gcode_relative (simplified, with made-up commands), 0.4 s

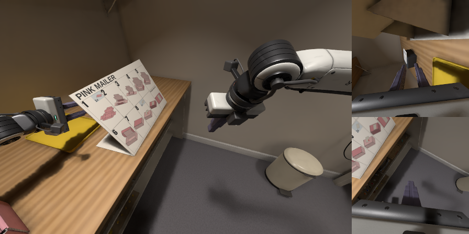R 439 -158 960, 38 8 -92, 0 -100 -9, 0. L 628 359 952, 91 -22 -35, -34 9 -94, 30. Base. Head -5 40. Camera 155 -7 1259, 76 -6 -64, -8 -100 0

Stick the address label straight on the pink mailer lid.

T2 G91 G1 X81.8 Y-32.8 Z-28.4 A-1.2 B-3.7 C-0.2 S30.0
